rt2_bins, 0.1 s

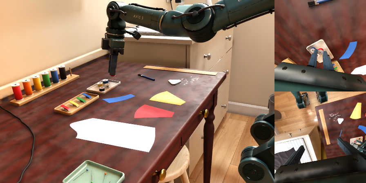R 479 33 280, 0 0 -100, 0 100 0, 110. L 650 307 58, 14 15 -98, -72 69 0, 18. Camera 90 1022 352, 50 -77 -39, -86 -51 -7

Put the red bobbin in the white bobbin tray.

0 128 128 128 128 128 128 0 129 131 122 127 126 126 224
